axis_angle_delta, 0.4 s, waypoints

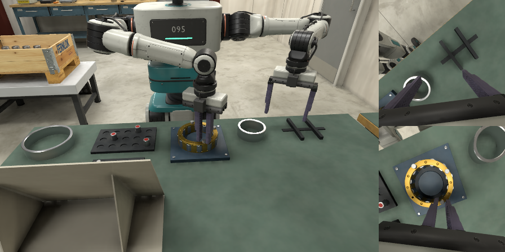R 427 77 931, 0 0 -100, 47 88 0, 22. L 316 384 952, 0 0 -100, 47 88 0, 122. Base. Camera 1078 24 1405, -84 1 -55, 2 100 -2

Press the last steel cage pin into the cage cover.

right position: 0.5 -3.4 2.7; rotation: 0.55 0.83 0.09 0.1
left position: 0.0 0.0 0.0
base: 0.0 0.0 0.0
